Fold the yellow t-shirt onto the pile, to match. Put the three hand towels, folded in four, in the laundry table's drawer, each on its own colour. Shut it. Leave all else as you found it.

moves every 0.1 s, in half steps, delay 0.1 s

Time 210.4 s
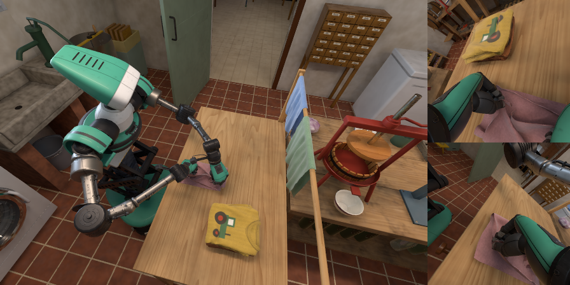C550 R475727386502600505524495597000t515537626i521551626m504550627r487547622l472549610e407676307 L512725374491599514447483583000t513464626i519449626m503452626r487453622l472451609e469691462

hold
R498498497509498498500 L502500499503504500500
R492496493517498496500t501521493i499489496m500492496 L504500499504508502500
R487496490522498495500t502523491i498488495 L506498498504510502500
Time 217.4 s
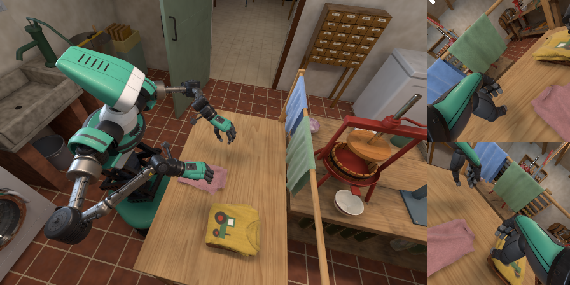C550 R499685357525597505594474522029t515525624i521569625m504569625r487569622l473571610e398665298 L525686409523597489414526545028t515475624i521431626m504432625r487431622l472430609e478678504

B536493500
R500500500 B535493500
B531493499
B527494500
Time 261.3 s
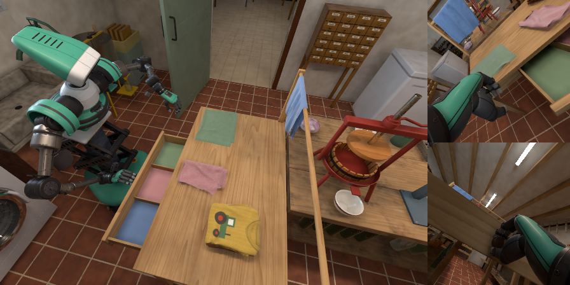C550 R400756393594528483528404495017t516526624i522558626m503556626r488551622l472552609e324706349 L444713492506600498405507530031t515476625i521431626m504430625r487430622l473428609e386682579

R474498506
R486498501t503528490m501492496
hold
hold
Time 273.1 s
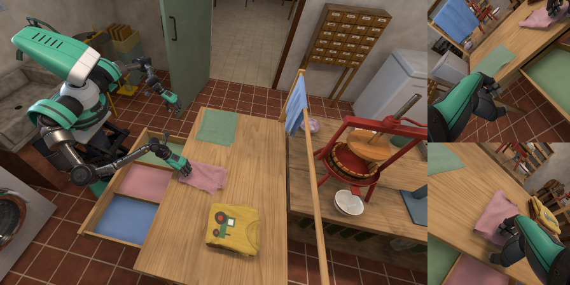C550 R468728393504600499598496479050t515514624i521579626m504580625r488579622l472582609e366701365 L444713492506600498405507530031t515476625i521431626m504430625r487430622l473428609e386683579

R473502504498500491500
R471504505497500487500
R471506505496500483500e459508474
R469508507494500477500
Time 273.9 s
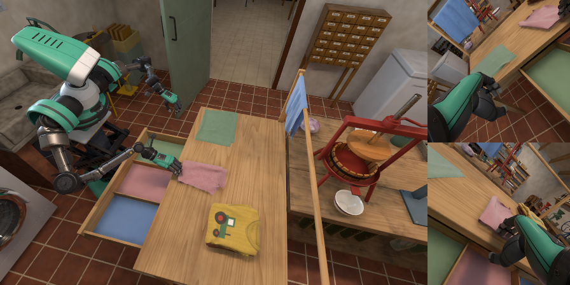C550 R457730395533594493592467480051t515514624i521579626m504580625r488579622l472582609e350706356 L444713492506600498405507530031t515476625i521431626m504430625r487430622l473428609e386683579

R478512505492500468500
R480512503493500469500
R483510504493500469500
R487508503494500474500
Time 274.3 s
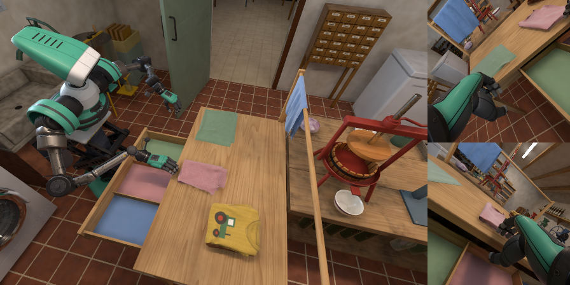C550 R454732396553584489582446482050t515514624i521579626m504580625r488579622l472582609e340710355 L444713492506600498405507530031t515476625i521431626m504430625r487430622l473428609e386683579

R491508502495500478500
R496506501498500484500
hold
hold
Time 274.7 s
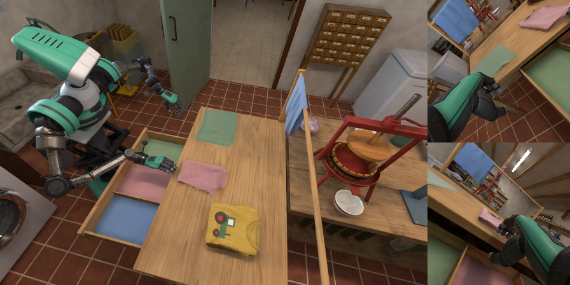C550 R452733396564576487574435484050t515514624i521579626m504580625r488579622l472582609e334713356 L444713492506600498405507530031t515476625i521431626m504430625r487430622l473428609e386683579

hold
R503486498502500512500
R506474498503500523500e528472488
R513466497507500531500e542466489
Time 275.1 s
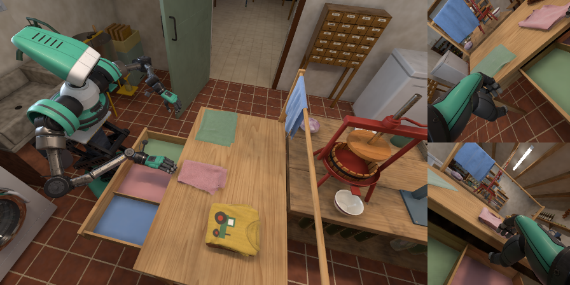C550 R453732396560579487577438483050t515514624i521579626m504580625r488579622l472582609e335713355 L444713492506600498405507530031t515476625i521431626m504430625r487430622l473428609e386683579

R519470498508500532500e547470495
R526472497507500535500
R531474493507500535500
R537478491506500533500
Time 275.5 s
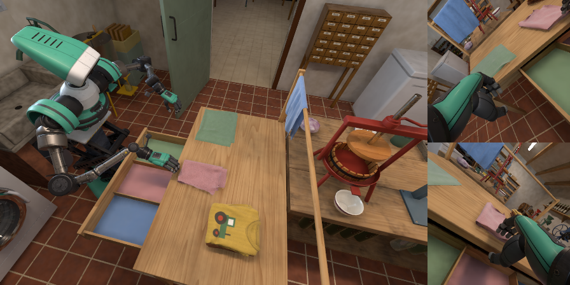C550 R456727396540591491589459481050t515514624i521579626m504580625r488579622l472582609e344707354 L444713492506600498405507530031t515476625i521431626m504430625r487430622l473428609e386682579

R539486492508500532500
R539492494507500531500
R536498494505500529500
R531506493506500526500
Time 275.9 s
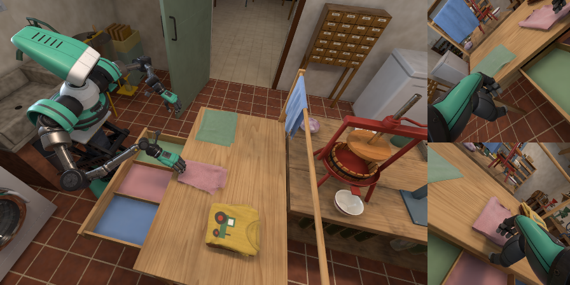C550 R463725394519598496596481479050t515514624i521579626m504580625r488579622l472582609e357703359 L444713492506600498405507530031t515476625i521431626m504430625r487430622l473428609e386682579

R523512494506500523500
R512514496504500515500
R504514499502500509500
R500514500
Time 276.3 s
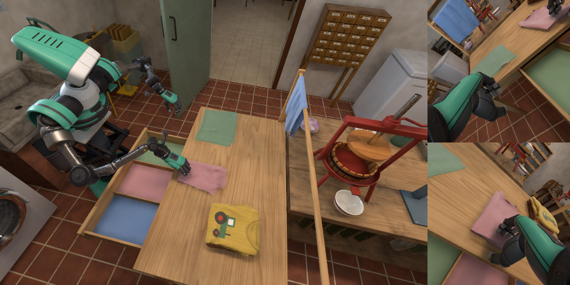C550 R467727393504600499598496479050t515514624i521579626m504580625r488579622l472582609e365700364 L444713492506600498405507530031t515476625i521431626m504430625r487430622l473428609e386682579

R500510500
R500506500
hold
R500500500
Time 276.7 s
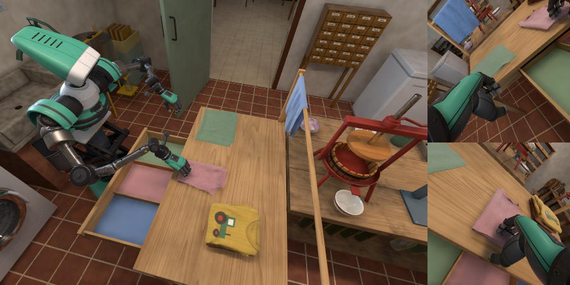C550 R467729393503600500598497479050t515514624i521579626m504580625r488579622l472582609e365701364 L444713492506600498405507530031t515476625i521431626m504430625r487430622l473428609e386682579

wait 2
R500502500500500503500
R500502500502500506500
R496502501502500506500
R488500502
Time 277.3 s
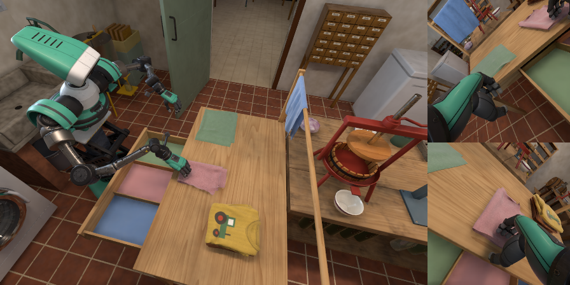C550 R467730393501600500598499479050t515514624i521579626m504580625r488579622l472582609e366701365 L444713492506600498405507530031t515476625i521431626m504430625r487430622l473428609e386682579

R483502504499500498500
R480502503499500496500m500499500
R477504503497500490500
R473506504498500484500
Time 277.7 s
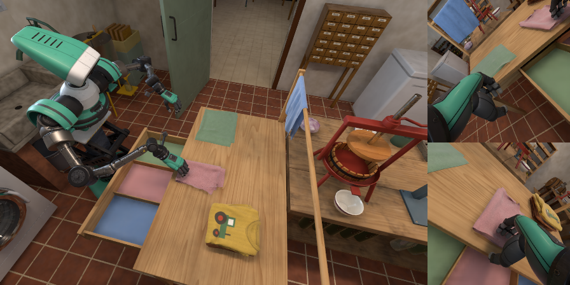C550 R464730394503600500598497479051t515514624i521580626m504580625r488579622l472582609e364701363 L444713492506600498405507530031t515476625i521431626m504430625r487430622l473428609e386682579

R471508505495500478500e455510472
R471510505494500474500i500499499
R474510506495500471500
R474512506493500469500
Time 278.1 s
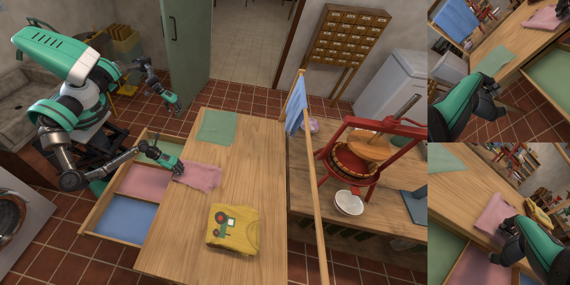C550 R459731395519598496596480479050t515514624i521579625m504580625r488579622l472582609e355704358 L444713492506600498405507530031t515476625i521431626m504430625r487430622l473428609e386682579

R477512506492500468500i500501500
R477512506494500467500m499498500
R479510506495500468500
R481510505493500469500
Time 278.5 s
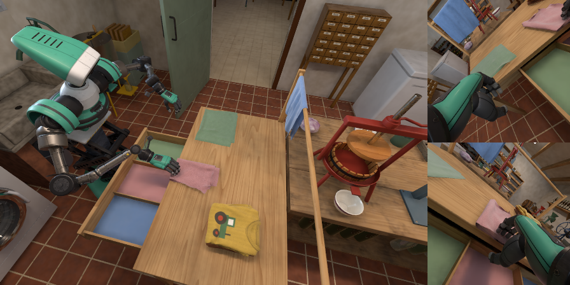C550 R455733396538592492590461480051t515514624i521579625m504580625r488579622l472582609e345707355 L444713492506600498405507530031t515476625i521431626m504430625r487430622l473428609e386682579

R485510504492500471500m500498500
R488510502493500472500
R493508501496500475500m501498500
R496508501497500480500
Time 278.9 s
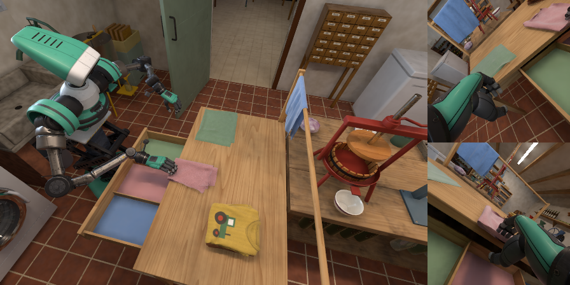C550 R452735396558580487579441483050t515514624i521579625m503579625r488579622l472582609e337711355 L444713492506600498405507530031t515476625i521431626m504430625r487430622l473428609e386682579

R498504501497500487500
R498502501m500499500
hold
hold
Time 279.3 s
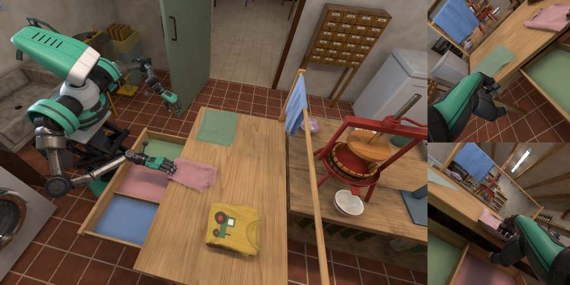C550 R452735396564575486574434484050t515514624i521580625m504579626r488579622l472582609e334714356 L444713492506600498405507530031t515476625i521431626m504430625r487430622l473428609e386682579

R502494499500500497500t500503500i500498501m500496500r500497500l500497500e502494496
R504488499498500494500t500505500i500496501m500494500r500495500l500495500
R506484498498500491500t500505500i500495500r500494500l500495500
R507484499498500491500t500505500i500494500m500494500r500494500l500495500
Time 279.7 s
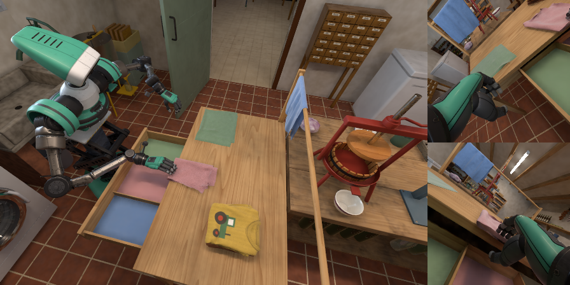C550 R453734396566574486572432485043t515517624i521577626m504574626r488576622l472578609e334713356 L444713492506600498405507530031t515476625i521431626m504430625r487430622l473428609e386682579

R507484499498500491500t500504500i500494500m500494500r500494500l500495500
R506486498499500493500t500504500i500495500m500494500r500494500l500495500
R502494499499500496500t500504500i500494500m500494500r500494500l500495500
Rt500504500i500494500m500494500r500494500l500495500
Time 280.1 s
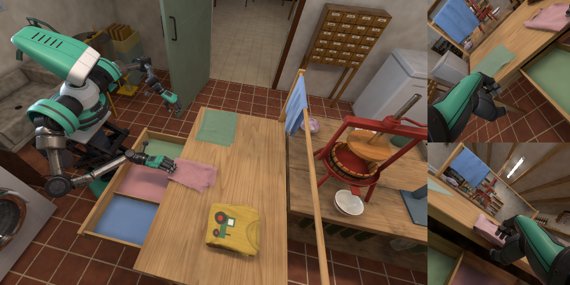C550 R454731396570570485568429485033t515521625i521571626m504568626r488569622l472573609e334714356 L444713492506600498405507530031t515476625i521431626m504430625r487430622l473428609e386682579

R500500500t500505500i500494500m500494500r500494500l500495500
Rt500505500i500494500m500494500r500494500l500495500
Rt500505500i500494500m500494500r500494500l500495500
Rt500505500i500494500m500494500r500494499l501495500
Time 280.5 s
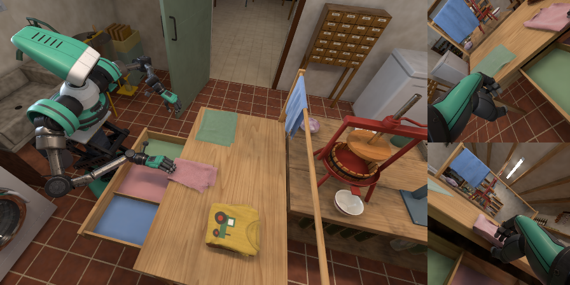C550 R454731396570569485568428485019t515527625i521563626m504560626r488561622l472566609e334714357 L444713492506600498405507530031t515476625i521431626m504430625r487430622l473428609e386682579

Rt500505500i500494500m500494500r500494499l501495500
Rt500505500i500494500m500494500r500494500l500495500
Rt500506500i500493500m500493499l500495500
Rt500506500i500493500m500492499r500495500l500495500
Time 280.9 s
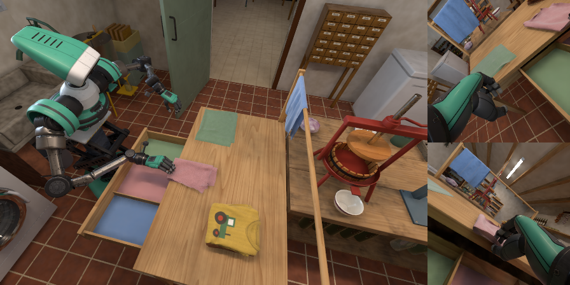C550 R454731396570569485568428485008t515532625i521556626m504555627r488554622l472560609e334714357 L444713492506600498405507530031t515476625i521431626m504430625r487430622l473428609e386682579

Rt499507499i500492498m500493498r500494500l500495500
Rt499507499l500495500
Rt500506499i500496499l500493500
Rt500511497i500494498m501495498
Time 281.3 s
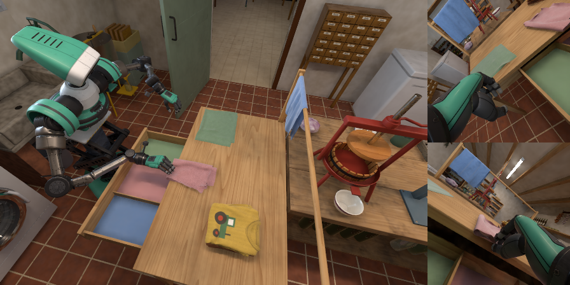C550 R454730396571569485568428485002t515534626i521550626m503551627r488548622l472553609e334714357 L444713492507600498405507530031t515476625i521431626m504430625r487430622l473428609e386682579

Rt501516495i499492497m501494497
hold
hold
R500498500
R499494498t501520493i499489496m501493497
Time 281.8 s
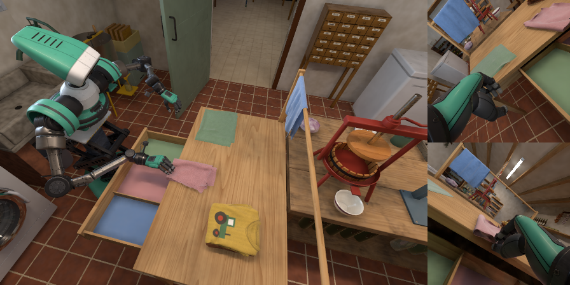C550 R454730396571569485568428485001t515534626i521550626m504550627r488548622l472549609e334714357 L444713492506600498405507530031t515476625i521431626m504430625r487430622l473428609e386682579

R499488498t502522492i499488495m501492496
R496484498
R496478495501500502500
R497472493
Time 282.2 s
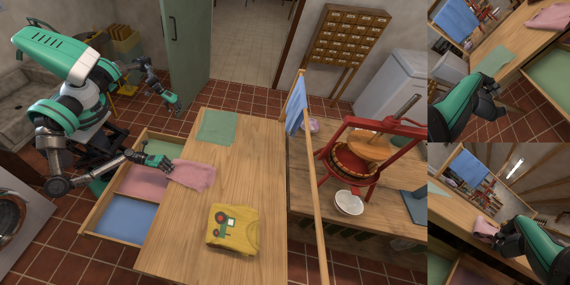C550 R454729396570569485568428485000t516536625i522550626m504550627r488547622l472549609e334713356 L444713492506600498405507530031t515476625i521431626m504430625r487430622l473428609e386682579

R496464488500500503500
R494460487501500504500
R493454482501500504500
R492450483501500504500e501464476
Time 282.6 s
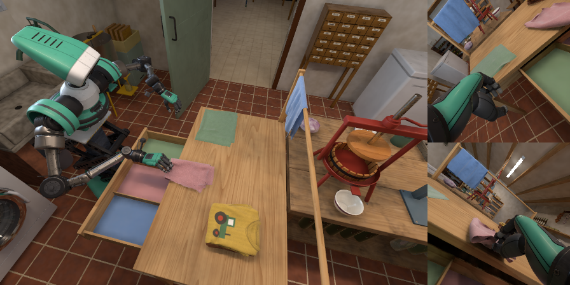C550 R453722393569571485569430485000t516536625i522550626m504550627r488547622l472549609e334710353 L444713492506600498405507530031t515476625i521431626m504430625r487430622l473428609e386682579

R491448482501500504500
R493446482501500504500
R495448484
R495450484501500504500
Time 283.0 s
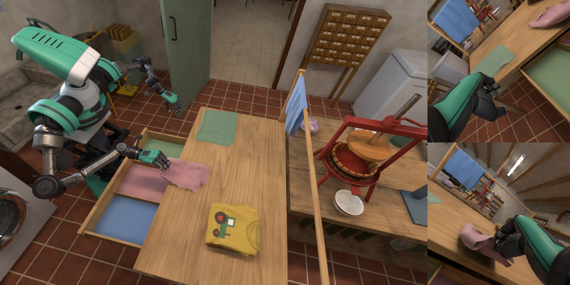C550 R452710390566573486572432484000t516536625i522550626m504550627r488547622l472549609e334703349 L444713492506600498405507530031t515476625i521431626m504430625r487430622l473428609e386682579

R494452487501500507500
R494450489501500507500
R494452492501500507500
R494450492502500509500
